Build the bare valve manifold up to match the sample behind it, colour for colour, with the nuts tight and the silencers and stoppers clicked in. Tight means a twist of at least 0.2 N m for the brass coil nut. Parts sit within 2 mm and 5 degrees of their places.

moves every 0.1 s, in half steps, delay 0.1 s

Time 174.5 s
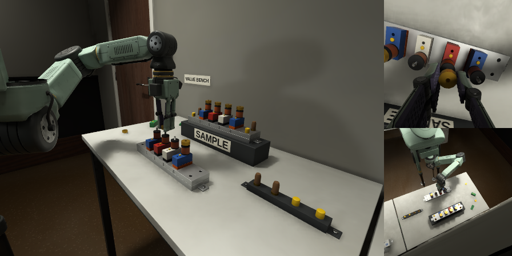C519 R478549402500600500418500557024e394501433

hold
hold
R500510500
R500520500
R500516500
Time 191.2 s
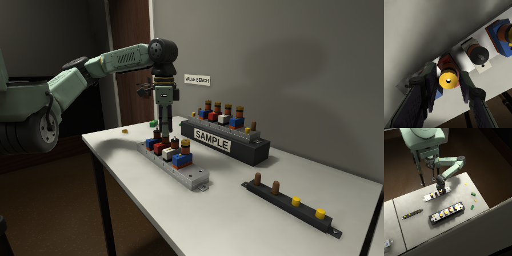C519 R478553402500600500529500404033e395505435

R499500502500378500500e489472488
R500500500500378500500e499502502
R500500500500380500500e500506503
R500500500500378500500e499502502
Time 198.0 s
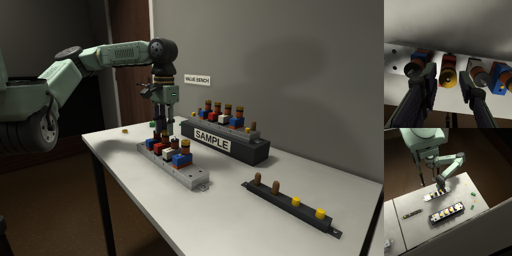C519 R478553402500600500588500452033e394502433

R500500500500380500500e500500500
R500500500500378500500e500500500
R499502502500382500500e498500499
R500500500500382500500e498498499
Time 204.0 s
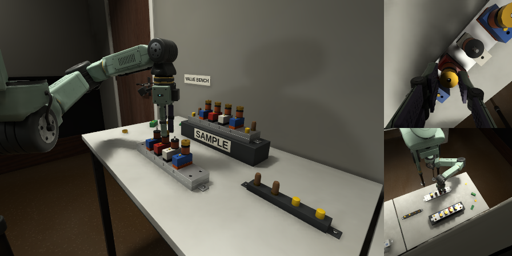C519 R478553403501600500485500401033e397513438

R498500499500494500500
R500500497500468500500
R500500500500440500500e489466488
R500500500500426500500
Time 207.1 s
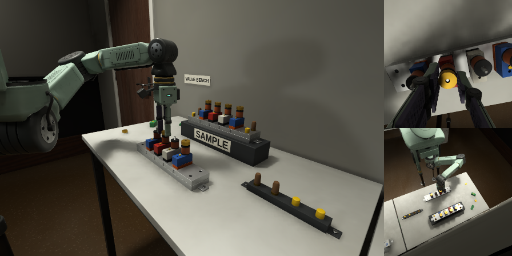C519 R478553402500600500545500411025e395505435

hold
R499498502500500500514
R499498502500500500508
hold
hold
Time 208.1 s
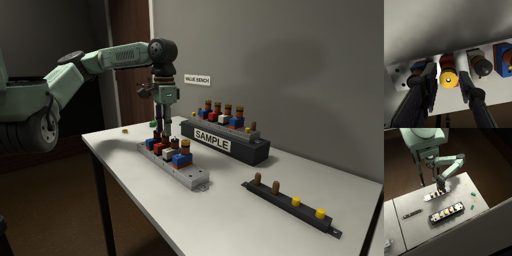C519 R478553402501600500546500411027e395505434

hold
hold
hold
hold
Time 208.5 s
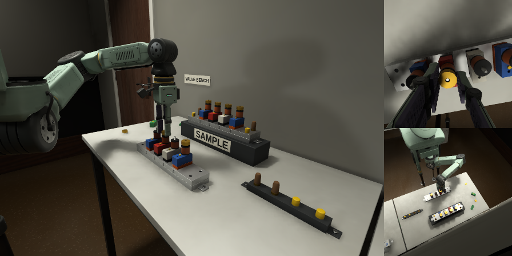C519 R478553402501600500546500411025e395505434

hold
R499500502502500501514
R499500502502500501508
hold
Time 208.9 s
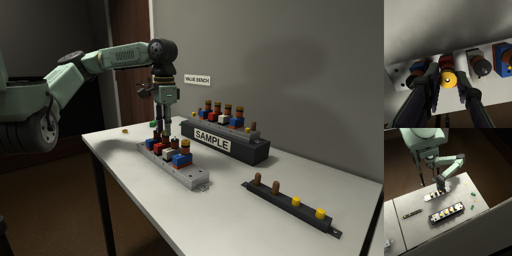C519 R478553402500600500546500411026e395504434

hold
hold
hold
R500500500500498500480
hold
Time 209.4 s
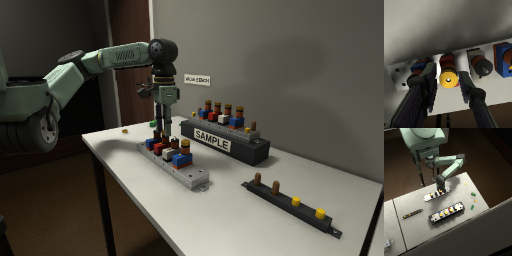C519 R478553402500600500546500411032e395504434

hold
R499500502500500500500
hold
hold
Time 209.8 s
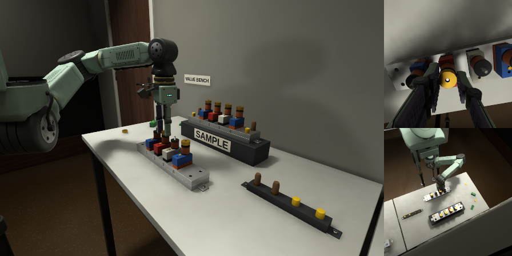C519 R478553402500600500546500411025e395504434

hold
hold
R499500502500500500515
R499500502500500500508
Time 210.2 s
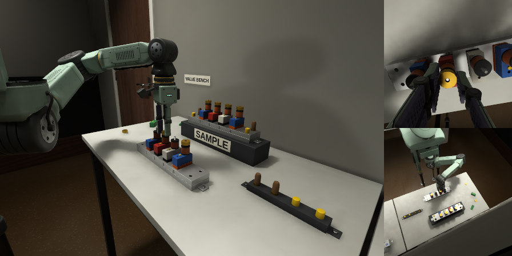C519 R478553402500600500546500411024e395504434

hold
hold
hold
hold
R498500499500500500480
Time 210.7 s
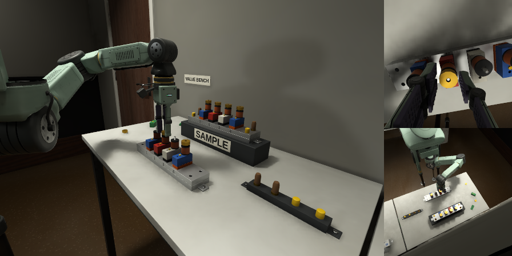C519 R478553402500600500546500411033e394504434

hold
hold
hold
hold
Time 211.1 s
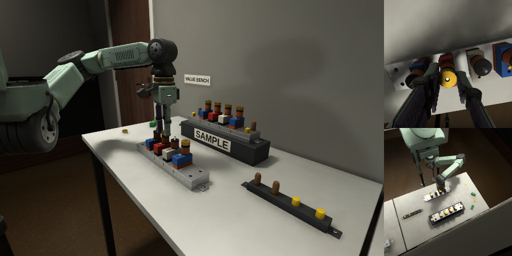C519 R478553402500600500546500411025e394504434

hold
hold
hold
R499500502500500500514
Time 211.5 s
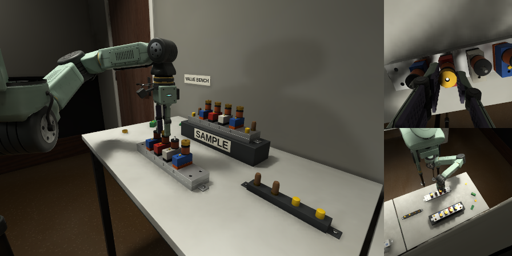C519 R478553402500600500546500411024e394505434

R499500502500500500509
hold
hold
hold
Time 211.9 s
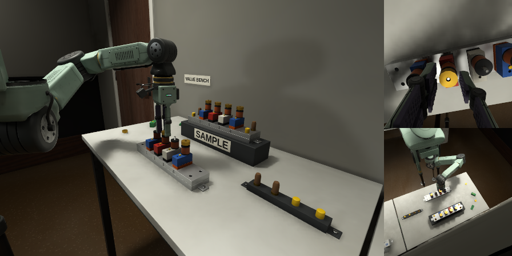C519 R478553402500600500546500411033e394505434

R502500501500502500500
R502500501500502500480
hold
hold
hold
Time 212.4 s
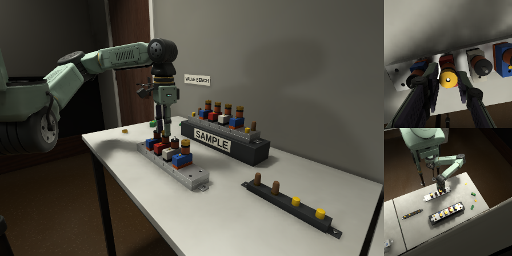C519 R478553402501600500546499411025e394505434

hold
hold
hold
hold
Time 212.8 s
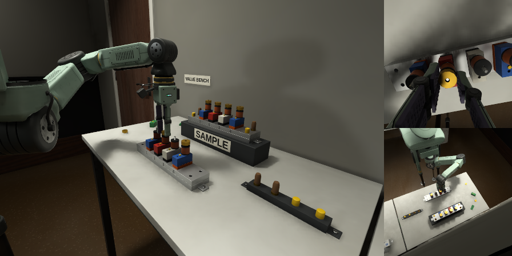C519 R478553402501600500546499411024e394505435

R499500502502500501514
R499500502502500501509
hold
hold
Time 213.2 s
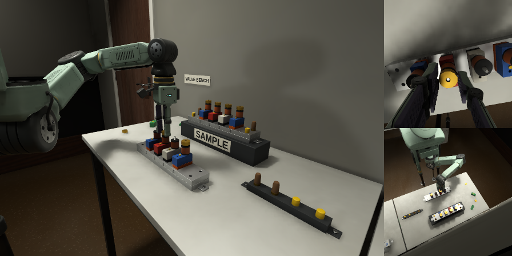C519 R478553402500600500546500411034e395505434

hold
hold
R500500500500500500479
hold
hold
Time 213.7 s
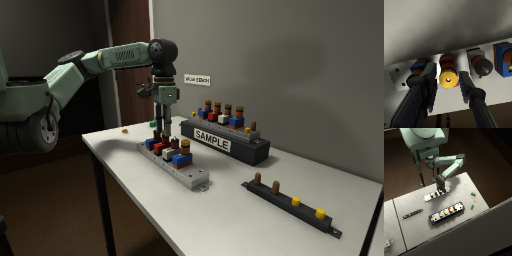C519 R478553402500600500546500411027e395504434

hold
hold
hold
hold
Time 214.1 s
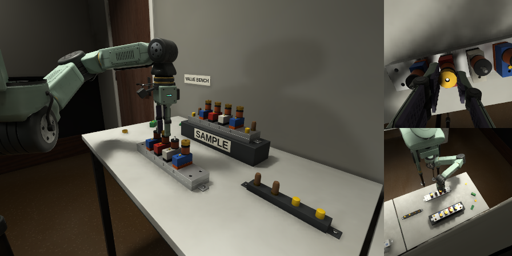C519 R478553402500600500545500411024e395505434

hold
R499500502500500500515
R499500502500500500509
hold
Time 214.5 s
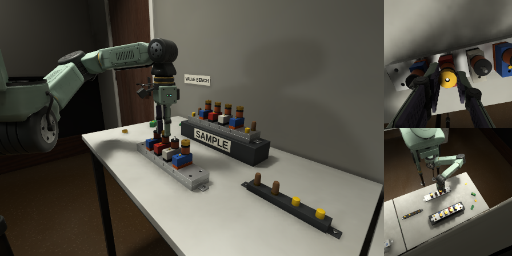C519 R478553402500600500546500411028e394505434

hold
hold
hold
R500500500500500500480
hold
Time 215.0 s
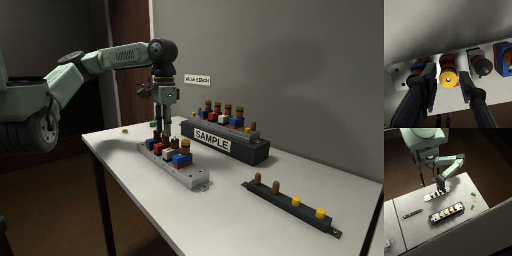C519 R478553402500600500546500411033e394505434

hold
hold
hold
hold
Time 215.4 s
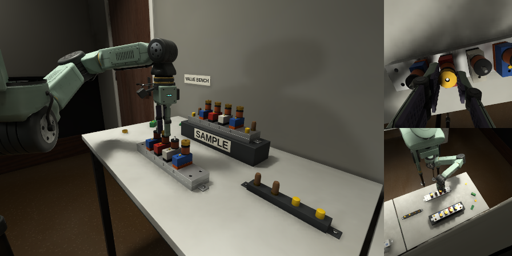C519 R478553402500600500545500411025e395505434

hold
hold
R499500502500500500515
R499500502500500500509
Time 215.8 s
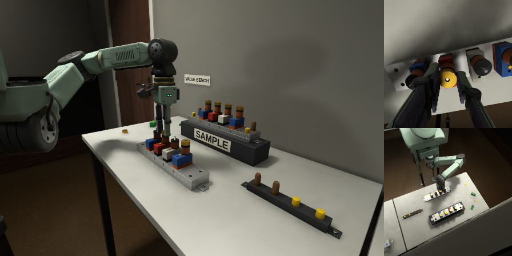C519 R478553402500600500545500411024e395505434

hold
hold
hold
hold
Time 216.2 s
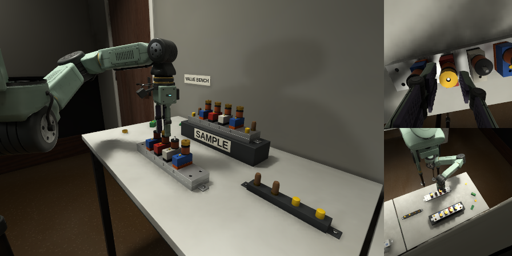C519 R478553402500600500545500411033e394505435

hold
hold
R502498501500500500480
hold
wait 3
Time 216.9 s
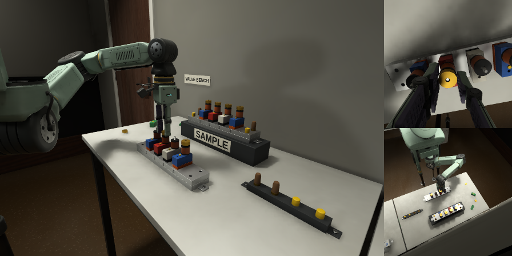C519 R478553402500600500545500411025e395505434

hold
hold
hold
R499500502
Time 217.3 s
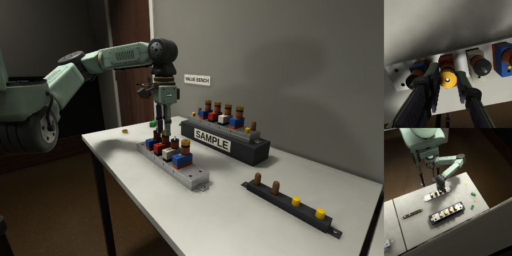C519 R478553402500600500545499411024e395505435

hold
hold
R499500502500500500514
R499500502500500500509
hold
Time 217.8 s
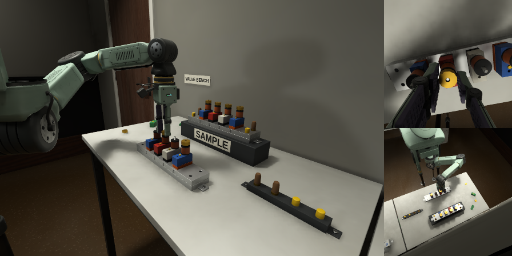C519 R478553402500600500546499411032e394505435

hold
hold
hold
R500478500500498500506
R493456505500492500500
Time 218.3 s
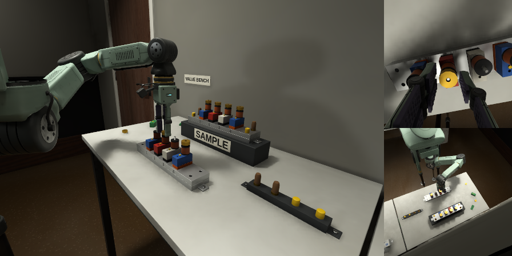C519 R478552402500600500546499411034e394504434

R472456531502464501500
R449472562502430501500e422470475
R431492586500406500500e397474464
R422506594500394500500e394490464
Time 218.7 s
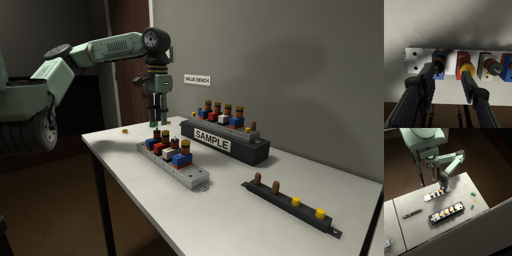C519 R468545413500600500579500439040e381499429

R417516600500386500500e404516472
R420520597500386500500e416518472
R420524597502386501500e425500462
R420528597502388501500e434508466
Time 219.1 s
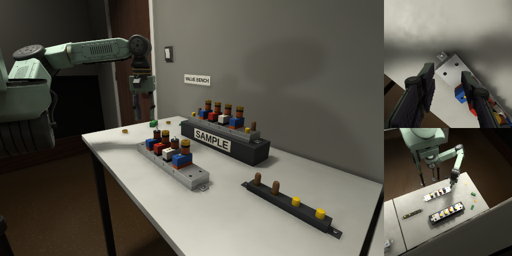C519 R451549433500600500598500518040e362501422

R417532600502386501500e444520474
R420538600500388500500e454518477
R421544598502388501500
R422546597502388501500
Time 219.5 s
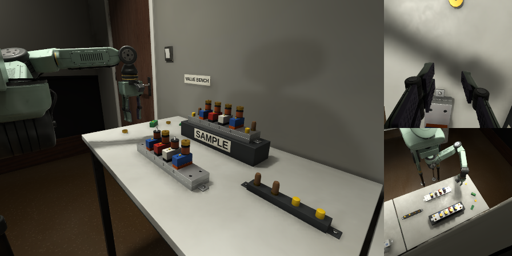C519 R434557454500600500554500584040e352504416

R425548594502394501500
R437548583502410501500
R456544560502434501500
R475538536502460501500
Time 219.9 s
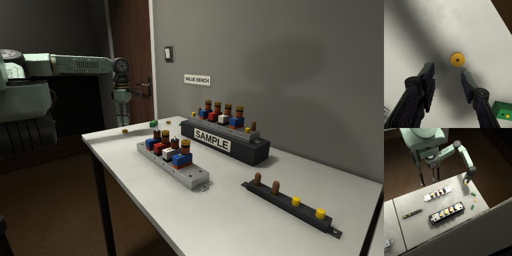C519 R420567471499600499490501599040e349505415

R492530516503482500500
R498520506
hold
R501502498
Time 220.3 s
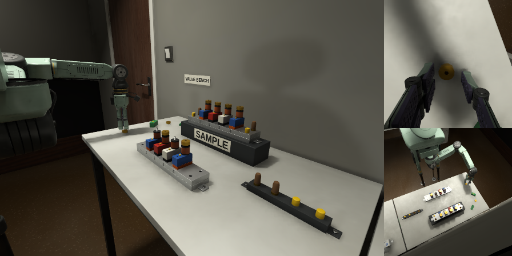C519 R418572473500600500482500598040e349507415

hold
hold
R501516498
R503532497
